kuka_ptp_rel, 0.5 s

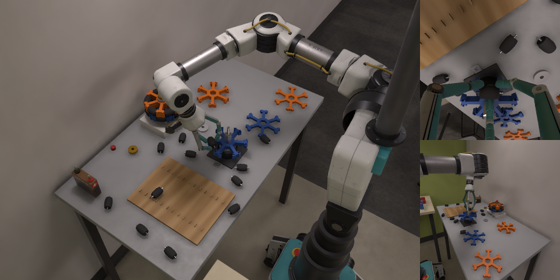R joints 99 12 -103 78 -80 101 -52, 490 -10 891, -20 -31 -93, 47 -86 19, 28, tips 0 -20 199, 16 9 199, -20 11 200. Torso joints 304. Base. Camera 15 734 1931, 35 -55 -76, -84 -54 0

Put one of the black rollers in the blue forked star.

PTP_REL {A1 -0.08, A2 -0.02, A3 -0.06, A4 0.02, A5 -0.21, A6 -0.06, A7 -0.56}
GRIP(13.2)
